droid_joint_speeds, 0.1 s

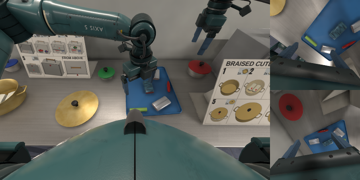R joints 115 42 -108 74 -72 95 -51, 540 -287 251, 0 0 -100, -99 15 0, 106. L joints 106 13 -98 104 -76 82 -58, 370 -17 167, 0 0 -100, 54 -84 0, 110. Torso joints 405. Base. Head 0 52. Camera 104 0 476, 62 0 -79, 0 -100 0

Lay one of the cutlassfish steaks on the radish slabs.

[0.00, 0.00, 0.00, 0.00, 0.00, 0.00, 0.00, 0.04, -0.12, -0.40, -0.04, -0.32, -0.08, -0.06, 0.08, 0.00, 0.000, 0.000, 0.000, 0.00, 0.00, 0.00]
